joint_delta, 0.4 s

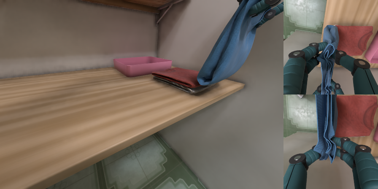R joints 112 85 -70 93 113 -90 -6, 530 -296 1009, 4 22 -97, 74 64 18, 2, tips 0 -12 146, 12 7 145, -12 7 144. L joints 147 6 -89 56 -66 90 119, 448 -202 1019, 17 8 -98, 74 64 18, 0, tips 0 4 142, 12 -13 147, -12 -13 147. Torso joints 399. Base. Head 2 28. Camera 189 3 953, 88 3 -47, 3 -100 0

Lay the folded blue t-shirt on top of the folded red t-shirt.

R491497496498494502497498t500519490i500491497m500491496 L492496499501499490503500t500490495i500515493m500515493 B500500500 E500500
